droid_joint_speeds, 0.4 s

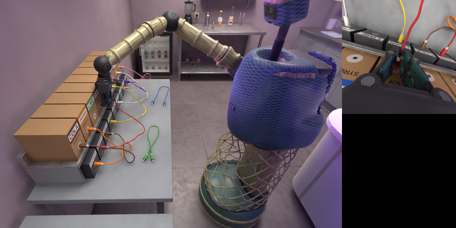R joints 123 22 45 79 -57 -66 48, 902 -140 1042, 12 -2 -99, 13 99 0, 15. Torso joints 615. Base. Camera 673 779 1637, -12 -78 -61, -99 15 1

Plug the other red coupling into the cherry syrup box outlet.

[0.00, 0.00, 0.00, 0.01, 0.00, 0.00, 0.00, 0.75, 0.000, 0.000, 0.000, 0.000]
